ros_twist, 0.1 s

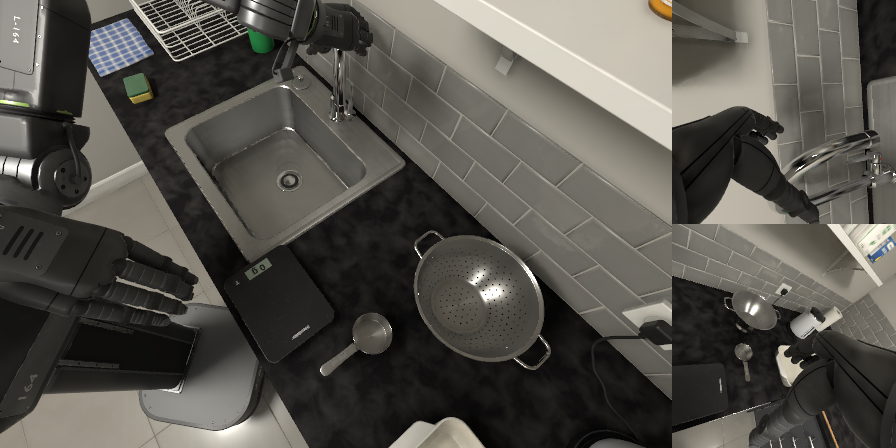R 342 65 1324, 0 0 -100, 100 0 0, 81, tips 13 -10 103, 18 89 104, 3 89 105, -11 90 102, -24 88 86. L 467 541 1246, -15 66 -74, -98 -20 2, 81, tips 13 10 103, 18 -89 104, 3 -90 105, -11 -90 102, -24 -88 86. Camera 544 4 1609, -7 45 -89, 99 14 -1

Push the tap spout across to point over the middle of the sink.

right_twist: {linear: {x: -0.001, y: 0.004, z: 0.000}, angular: {x: 0.00, y: 0.00, z: 0.00}}
right_gripper: {position: 0.081}
right_thumb: {thumb_x: 0.000, thumb_y: 0.000, thumb_z: 0.000}
right_index: {index_x: 0.000, index_y: 0.000, index_z: 0.000}
right_middle: {middle_x: 0.000, middle_y: 0.000, middle_z: 0.000}
right_ring: {ring_x: 0.000, ring_y: 0.000, ring_z: 0.000}
right_little: {little_x: 0.000, little_y: 0.000, little_z: 0.000}
left_twist: {linear: {x: -0.029, y: 0.098, z: -0.097}, angular: {x: 0.03, y: -0.03, z: -0.08}}
left_gripper: {position: 0.081}
left_thumb: {thumb_x: 0.000, thumb_y: 0.000, thumb_z: 0.000}
left_index: {index_x: 0.000, index_y: 0.000, index_z: 0.000}
left_middle: {middle_x: 0.000, middle_y: 0.000, middle_z: 0.000}
left_ring: {ring_x: 0.000, ring_y: 0.000, ring_z: 0.000}
left_little: {little_x: 0.000, little_y: 0.000, little_z: 0.000}
